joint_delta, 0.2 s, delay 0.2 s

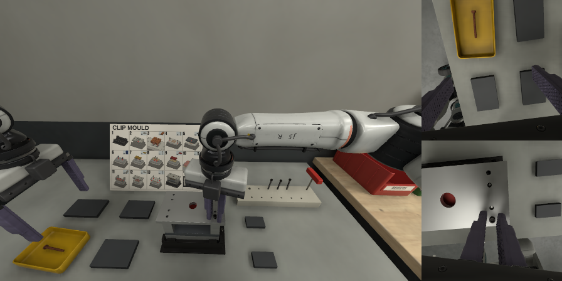R joints 101 17 -92 104 -79 89 -78, 383 -14 158, 0 0 -100, -27 -96 0, 17. L joints 102 77 -90 109 -83 100 -60, 395 397 177, 0 0 -100, 100 -4 0, 128. Torso joints 395. Base. Camera 160 -1 527, 86 -1 -51, -1 -100 0

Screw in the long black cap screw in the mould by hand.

R478497524497485525012500 B500500500
